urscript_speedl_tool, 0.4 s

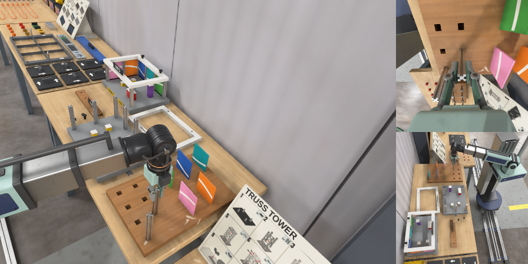R -29 700 546, 0 100 0, 78 0 62, 15. Base. Camera 805, 9 61 78, 99 -15 0

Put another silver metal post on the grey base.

speedl(in_tool([0.000, 0.000, -0.020, 0.00, 0.00, 0.00]), a=5)
rq_move(233)
set_base([0.000, 0.000, 0.000])
